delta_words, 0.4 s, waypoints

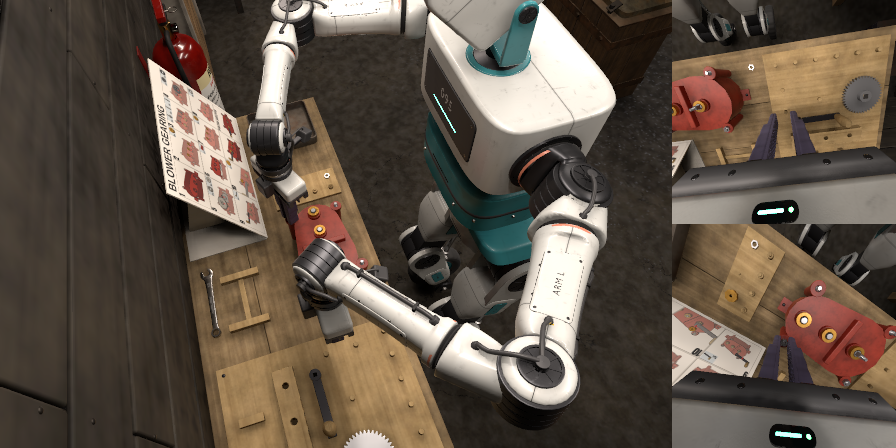R -170 907 593, 0 100 0, 64 0 -77, 14. L -65 860 308, 0 100 1, 30 0 -95, 24. Base. Camera 1824, -6 85 53, 100 7 0

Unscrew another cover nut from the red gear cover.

R right 0 ccw 55 close 14 B500500500
